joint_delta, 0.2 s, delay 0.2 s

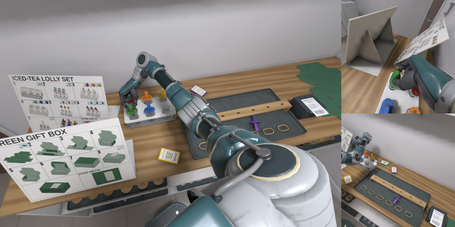R joints 46 21 -19 55 73 -97 -49, 583 -137 1025, -38 20 -90, 40 91 3, 4, tips 16 33 124, 16 60 125, 7 45 63, -10 43 56, -22 42 51. Torso joints 879. Base. Head -34 54. Camera 115 -45 1590, 48 -33 -82, -57 -82 0

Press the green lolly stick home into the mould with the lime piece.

R503496498476502501473496t502518494i503483494m500500500r500500500l501500500 B500500500
